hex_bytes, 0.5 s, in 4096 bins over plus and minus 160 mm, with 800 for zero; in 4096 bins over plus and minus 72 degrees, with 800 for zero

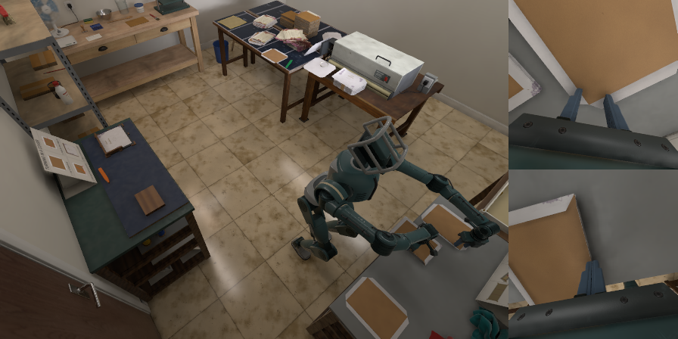R 821 1352 496, 0 100 0, -79 0 -61, 0. L 1120 1360 513, 0 100 0, 99 0 -12, 40. Base. Camera 1358, 0 80 60, 100 0 0

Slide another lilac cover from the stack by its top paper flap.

942B92803800800800FFF7D171D6F17FF80083AA2E800800800
